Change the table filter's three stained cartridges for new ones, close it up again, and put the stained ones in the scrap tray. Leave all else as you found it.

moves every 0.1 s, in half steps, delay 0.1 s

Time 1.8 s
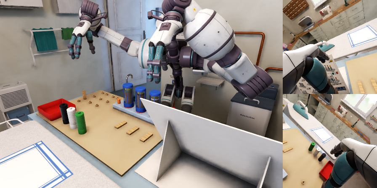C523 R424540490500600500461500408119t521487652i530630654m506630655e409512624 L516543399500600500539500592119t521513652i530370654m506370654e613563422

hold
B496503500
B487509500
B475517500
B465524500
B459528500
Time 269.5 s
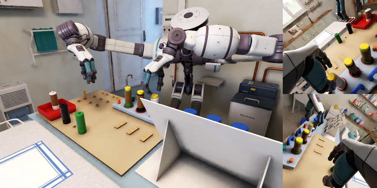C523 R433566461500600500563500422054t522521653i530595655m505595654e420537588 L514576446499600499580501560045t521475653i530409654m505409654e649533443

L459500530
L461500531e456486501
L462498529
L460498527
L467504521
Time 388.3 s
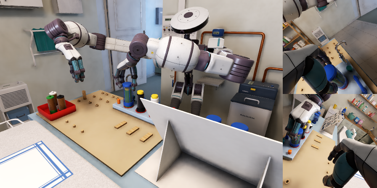C523 R419564462500600500563500422055t521521653i530596655m506595655e421535586 L481582472500600500576500435064t522484653i530400655m506400654e606553443

L500498500500448500500
L502496501500436500500
L502500501499430502500
L499500502499428502500e533432505
L499500502499426502500e517426511
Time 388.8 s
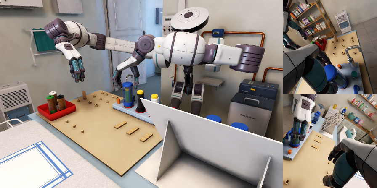C523 R419564462500600500563500422055t521521653i530596655m506595655e421535586 L481582472501600500599499485064t522484653i530400655m506400654e616543442

L499500502499426502500e500452511
L499500502499424502500e475506503
L500504500498416499500e457514504
L498500499498408499500e443474517
L499500502498408499500e430456527
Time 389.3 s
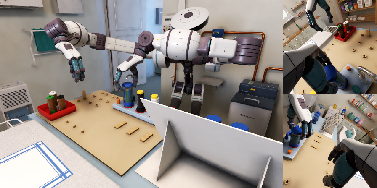C523 R419564462500600500563500422055t521521653i530596655m506595655e421535586 L481582472500600502583499556064t522484653i530400655m506400654e613535444

L498498504496408498500e421452534
L499498502496408498500e411442545
L498502499497408497500e411452547
L498500499497408497500e410454553
L498500499497408497500e413442563
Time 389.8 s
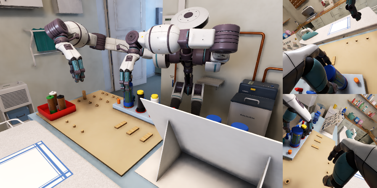C523 R419564462500600500563500422055t521521653i530596655m506595655e421535586 L481582472499600501510499599064t522484653i530400655m506400654e593523453

L499498502499406497500e418454561
L501496503499420497500e431484545
L502500501500446496500e452504525
L501500498500470496500
L501500498499488497500
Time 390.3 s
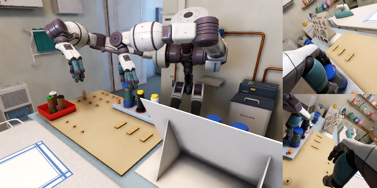C523 R419564462500600500563500422055t521521653i530596655m506595655e421535586 L481582472499600500445499583064t522484653i530400655m506400654e576516465

hold
hold
L499500502t500496500i500504500m500503500
Lt500495500i500505500m500505500
Lt500495500i500505500
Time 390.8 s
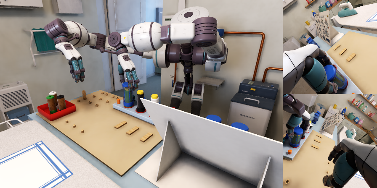C523 R419564462500600500563500422055t521521653i530596655m506595655e421535586 L481582472500600500443500582060t522482653i530402655m506402654e574516466

Lt500496500i500505500m500505500
Lt500496500i500505500m500505500
Lt500501500i500505500m500505500
Li500501500m500505500
Lt500495500i500503500m500501500
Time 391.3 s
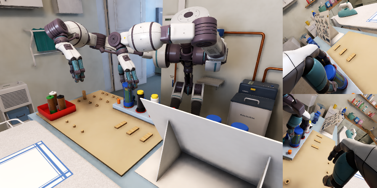C523 R419564462500600500563500422055t521521653i530596655m506595655e421535586 L481582472500600500443500582051t522480653i530408655m506409654e574516466

Lt501483498i500509498m500503499
Lt502473495i499516497m500506498
L500500500500504500500t502471493i499518495m500508497
L500502500500510500500t502471493i499520495m501510497
L500500500500520500500
